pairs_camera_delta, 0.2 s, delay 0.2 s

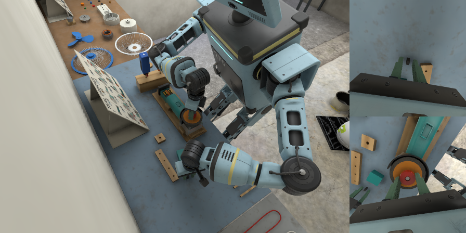R 81 -14 924, -2 59 80, 37 -74 56, 39. L 57 248 858, -3 60 80, -96 21 -19, 25. Base. Camera 861, 3 -59 -81

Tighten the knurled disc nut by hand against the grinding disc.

R: rotation rx=+0.0 ry=+0.1 rz=+0.1 grip=+20
